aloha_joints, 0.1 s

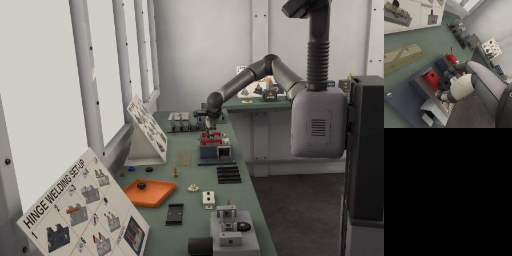R joints 137 49 30 112 -103 -79 122, 483 -293 966, 0 1 -100, 36 -93 -1, 42, tips 12 12 104, 20 66 105, 5 67 105, -9 34 52. Torso joints 771. Base. Camera 110 1194 1403, 28 -93 -25, -96 -28 -5
[2.390, 0.858, 0.530, 1.947, -1.798, -1.380, 2.132, 0.52, 0.012, 0.012, 0.104, 0.020, 0.066, 0.105, 0.005, 0.067, 0.105, -0.009, 0.034, 0.052, 0.771, 0.000, 0.000, 0.000]

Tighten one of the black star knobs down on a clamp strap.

[2.528, 1.078, 0.435, 2.080, -2.018, -1.138, 1.652, 0.50, 0.013, 0.013, 0.104, 0.020, 0.066, 0.105, 0.006, 0.066, 0.105, -0.009, 0.034, 0.055, 0.773, 0.000, 0.000, 0.000]
